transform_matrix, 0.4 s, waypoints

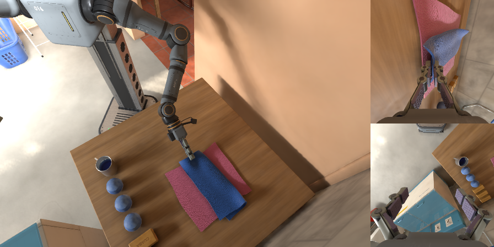R 605 27 1197, 0 0 -100, 0 100 0, 106. L 461 608 799, 57 55 -61, 44 42 79, 4. Camera 805 692 1701, -48 -13 -87, -19 98 -5
right matrix: -1.000 0.000 -0.002 0.605 0.000 1.000 -0.002 0.027 0.002 -0.002 -1.000 1.197; gripper: 0.106
left matrix: -0.693 0.436 0.574 0.461 0.721 0.425 0.548 0.608 -0.005 0.794 -0.608 0.799; gripper: 0.004

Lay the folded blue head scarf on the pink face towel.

right matrix: -1.000 0.000 -0.003 0.606 0.000 1.000 -0.002 0.028 0.003 -0.002 -1.000 1.196
left matrix: -0.693 0.439 0.572 0.453 0.721 0.429 0.545 0.600 -0.006 0.790 -0.613 0.798; gripper: 0.000
